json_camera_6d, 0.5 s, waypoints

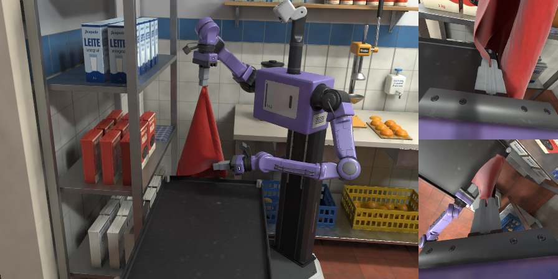R -25 -230 1565, -8 94 34, -68 -30 66, 2. L 30 115 1673, -97 10 22, 18 -33 93, 2. Camera 1651, 3 -94 -35
{"right": {"position": [-0.025, -0.230, 1.565], "rotation": [-0.725, 0.180, -0.665, -0.684, -0.303, 0.664], "gripper": 0.002}, "left": {"position": [0.030, 0.115, 1.673], "rotation": [-0.165, -0.937, -0.307, 0.179, -0.335, 0.925], "gripper": 0.002}}

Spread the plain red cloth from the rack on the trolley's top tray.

{"right": {"position": [-0.043, -0.259, 1.582], "rotation": [-0.440, 0.132, -0.888, -0.849, -0.383, 0.363], "gripper": 0.004}, "left": {"position": [0.068, 0.046, 1.620], "rotation": [-0.221, -0.950, -0.222, 0.410, -0.297, 0.862], "gripper": 0.004}}
